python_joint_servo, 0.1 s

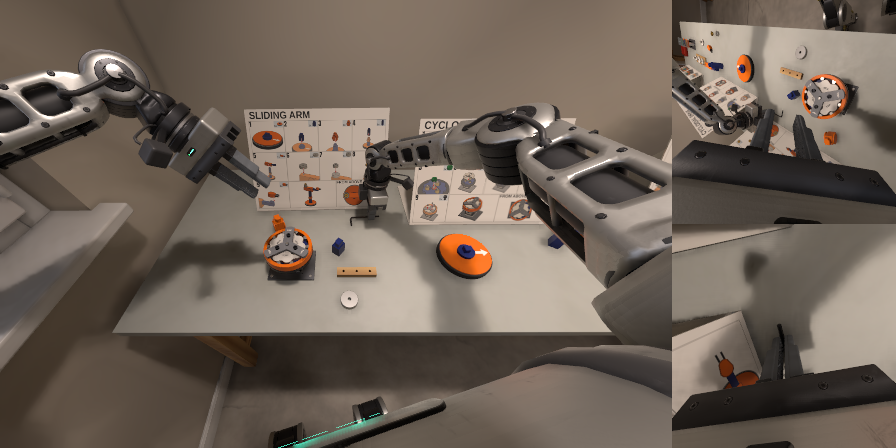R joints 84 24 -124 51 -69 59 123, 562 -246 19, -1 0 -100, -98 18 1, 5. L joints 89 37 -84 88 -58 71 -148, 460 40 272, -16 -63 -76, 20 74 -65, 28. Torso joints 460. Base. Head -14 49. Camera 116 -19 530, 64 -16 -75, -25 -97 0
right.servo_j([1.465, 0.411, -2.171, 0.883, -1.200, 1.028, 2.149])
right.gripper.move(0.005)
left.servo_j([1.545, 0.638, -1.473, 1.543, -1.017, 1.238, -2.575])
left.gripper.move(0.028)
torso.move(0.460)
base.move(0.000, 0.000, 0.000)
head.move(-0.249, 0.849)

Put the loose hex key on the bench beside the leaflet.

right.servo_j([1.446, 0.397, -2.165, 0.850, -1.192, 1.032, 2.138])
right.gripper.move(0.000)
